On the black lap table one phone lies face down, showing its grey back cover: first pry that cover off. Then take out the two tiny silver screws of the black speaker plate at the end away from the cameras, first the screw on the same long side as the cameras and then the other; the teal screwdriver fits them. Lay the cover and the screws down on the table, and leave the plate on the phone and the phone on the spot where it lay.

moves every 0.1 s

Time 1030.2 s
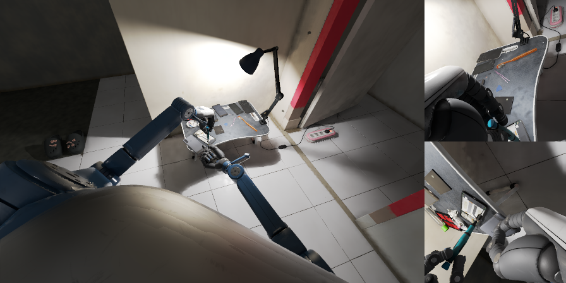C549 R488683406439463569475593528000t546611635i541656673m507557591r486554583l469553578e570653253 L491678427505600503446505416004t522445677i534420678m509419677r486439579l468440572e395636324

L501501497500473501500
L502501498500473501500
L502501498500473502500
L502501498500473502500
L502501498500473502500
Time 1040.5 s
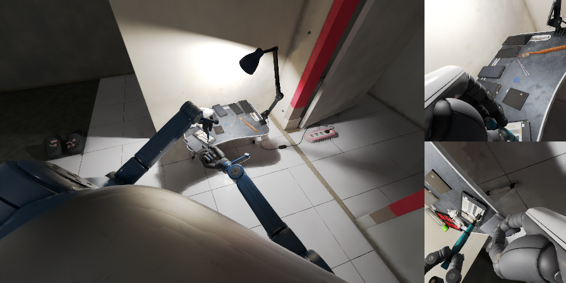C549 R492684408437463568475593528000t546611635i541656673m507557591r486554583l469553578e579654258 L495680430504600504481505402004t521445677i533422677m509418677r486439579l468440572e415647317

L502500499500473502500
L502500499500473502500
L502500500500473502500
L501500500500473502500
L501500500500473502500
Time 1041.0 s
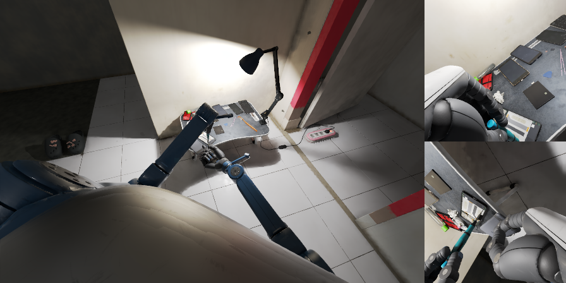C549 R492684408437463568475593528000t546611635i541656673m507557591r486554583l469553578e578654258 L495680430502600505531504405004t521445677i534422677m509418677r486439579l468440572e435654315

L502500500500473502500
L502500500500472502500
L502500500500472502500e540496510
L502500500499473502500
L501500500499473502500
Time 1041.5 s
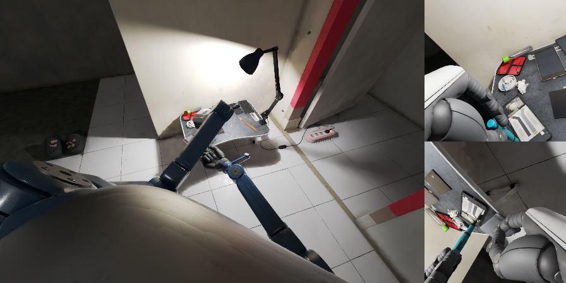C549 R492684408437462568475593528000t546611635i541656673m507557591r486554583l469553578e578654258 L496679430499600505573504432003t521445677i534422677m509418677r486439579l468440572e456654318

L501500500499473501500
L501500500500473501500
L501500500500473502500
L501500501499473502500
L501500501499478501500t503487496i499504499m499511495e540486508
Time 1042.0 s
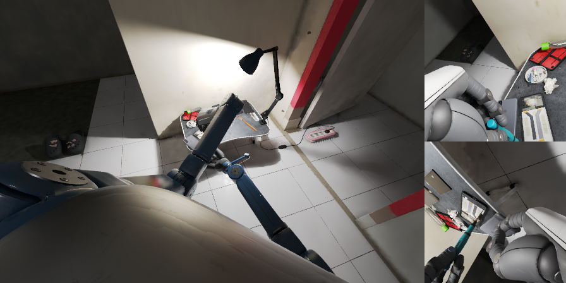C549 R492684408437463568475593528000t546611635i541656673m507557591r486554583l469553578e578654258 L496679430496600504597505476003t521445677i534422677m509418677r486439579l468440572e475648324

L500500500499484501500e538489500
L501500498500492501500
hold
hold
hold
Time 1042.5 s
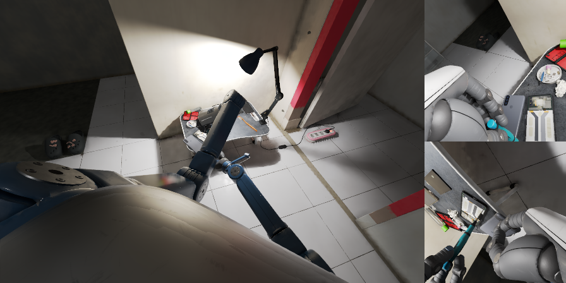C550 R488683406439463570475593528000t546611635i541656673m507557591r486554583l469553578e570653253 L493678428496600503599505487003t522445677i534422678m508419677r486439579l468440572e478644323

L499499500
L499498500
L500497499e505498500
L500496499e506498500
L500496499e504498501
L500496499e504498501
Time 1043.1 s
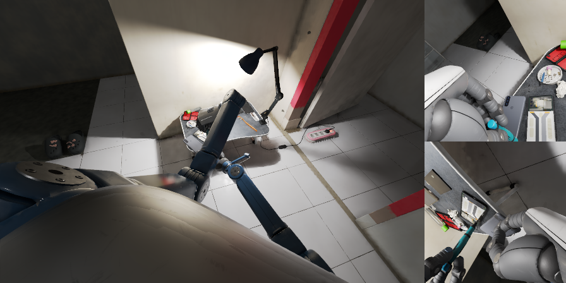C550 R488683406439463569475593528000t546611635i541656673m507557591r486554583l469553578e570653253 L492677428495600503599505487004t522445677i534421678m508419677r486439579l468440572e479644322

L501494499e505498501
L501494500e504498502
L500496500e503498502
hold
L500498499
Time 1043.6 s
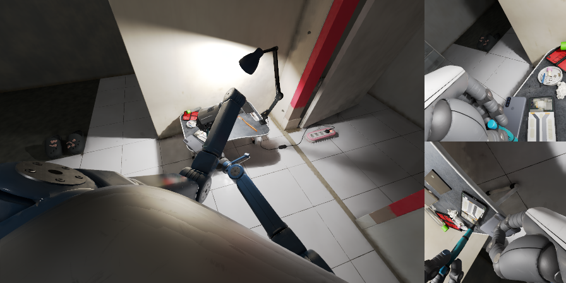C549 R492684408437463568475593528000t546611635i541656673m507557591r486554583l469553578e578654258 L496677430495600502599505490004t522445677i534421678m508419677r486439579l468440572e487645324

Lt501486495
hold
L501500499
L503501499
L503502500e499498504
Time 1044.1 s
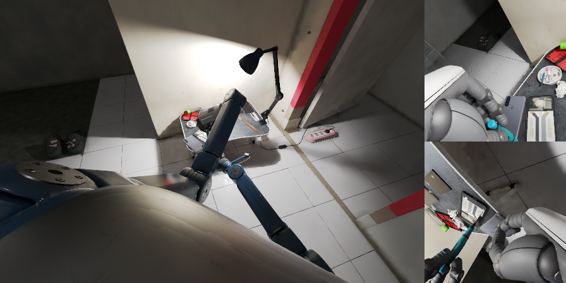C549 R492684408437463568475593528000t546611635i541656673m507557591r486554583l469553578e578654258 L497678430495600502599505490003t522445676i534421678m508419677r486439579l468440572e487645323

L502501500e498499504
Le499499503
L501499499500500500500
hold
hold
Lt500487496m500509496
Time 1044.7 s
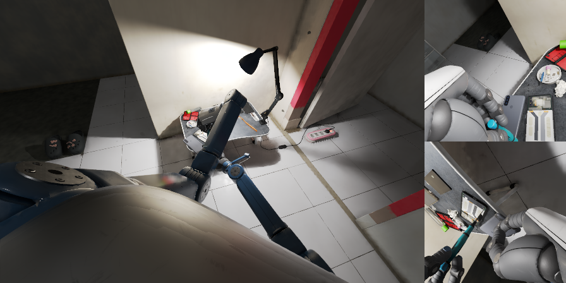C549 R492684408437463568475593528000t546611635i541656673m507557591r486554583l469553578e578654258 L497679430495600502599505490003t522445676i534421678m508419677r486439579l468440572e487645324

L501499499
L501500499
hold
L500500499
hold
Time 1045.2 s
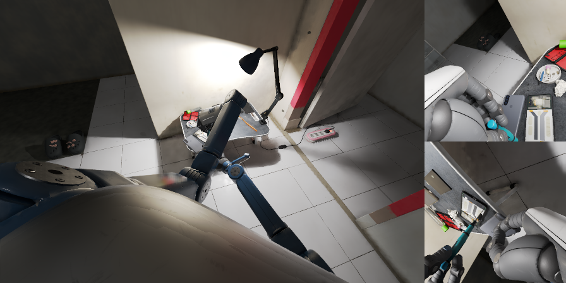C549 R492684408437463568475593528000t546611635i541656673m507557591r486554583l469553578e578654258 L497679430495600502599505490004t521445677i534422678m509419677r486439579l468440572e487645324

L500500500
L500499500
hold
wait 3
L500498499
L500497499
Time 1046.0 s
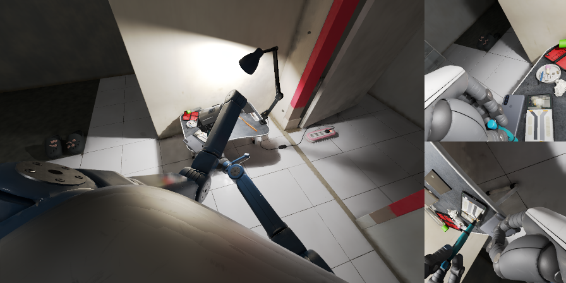C549 R492684408437463568475593528000t546611635i541656673m507557591r486554583l469553578e578654258 L497679430495600502599505490004t521445677i534422678m509419677r486439579l468440572e487645324

L500496499
L500496500
L500495500
L500495500
L500494499
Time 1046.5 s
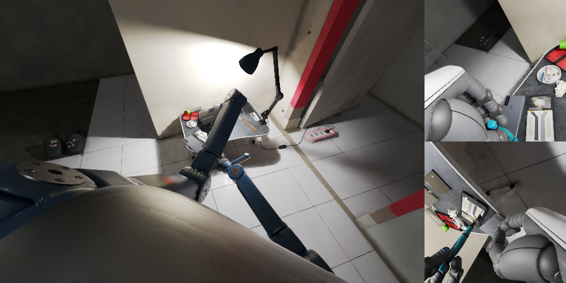C549 R492684408437463568475593528000t546611635i541656673m507557591r486554583l469553578e578654258 L497678430495600502599505490004t521445677i534422678m509419677r486439579l468440572e487644324

L500495499e505498500
hold
hold
L500498500
hold
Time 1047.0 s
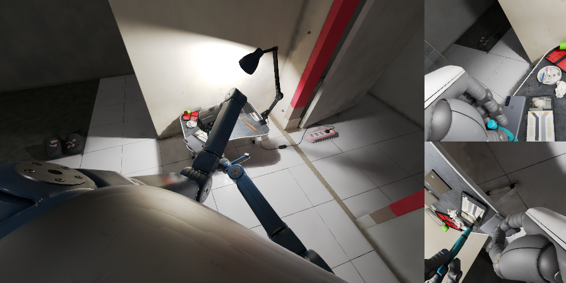C549 R492684408437463568475593528000t546611635i541656673m507557591r486554583l469553578e578654258 L497677430495600502599505490004t521445677i534422678m509419677r486439579l468440572e488644324

hold
L500498499
hold
L500497501500503500500
L500495506500509500500e487503505
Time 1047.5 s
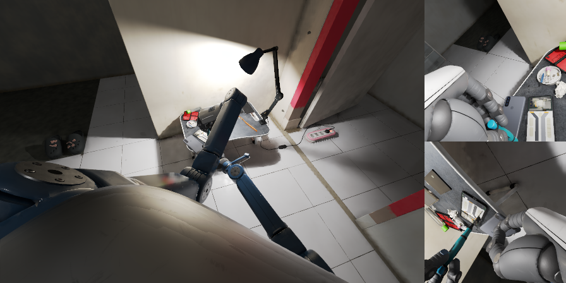C549 R492684408437463568475593528000t546611635i541656673m507557591r486554583l469553578e578654258 L497677430495600502599505488004t521445677i534422678m509419677r486439579l468440572e488644324

L499493511500516500500e479505505
L498493515500523500500e470506505
L499493518501528500500e466507504
L499494519501530499500e466507502
L499495519501530499500e468506501
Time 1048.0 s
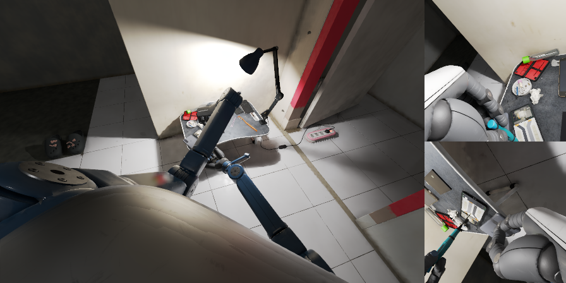C550 R488683406439463570475593528000t546611635i541656673m507557591r486554583l469553578e570653253 L494673437495600503584506446004t521445677i534422678m509419677r486439579l468440572e466646325

L498495519501529499500e465504503
L498496518501529499500e459502506
L497497518501529498500e459500506
L497498519501529498500
L497498519501529498500
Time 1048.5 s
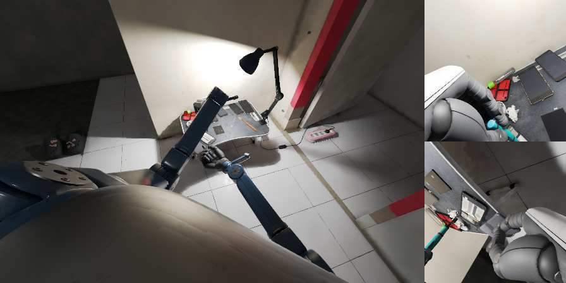C550 R486688405437463568475593528000t546611635i541656673m507557591r486554583l469553578e571659254 L490678447497600504545505411004t521445677i534422678m509419677r486439579l468440572e446652327

L497500519501529498500
L497501519502529498500
L497501518502528497500
L497502516501526497500
L497502514501521498500
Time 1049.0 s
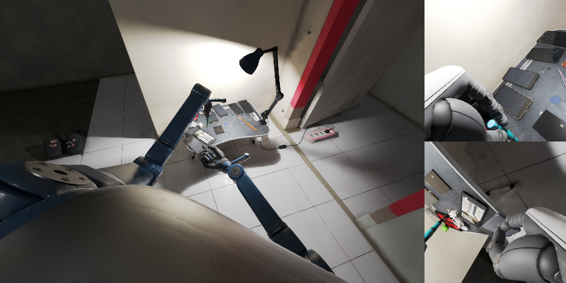C550 R486689405437463568475593528000t546611635i541656673m507557591r486554583l469553578e571659254 L489680457500600503495503400004t521445677i534422678m509419677r486439579l468440572e431647332

L498503510502516498500
L499503506502510498500
L499504502501504498500
L500504500
L500504500
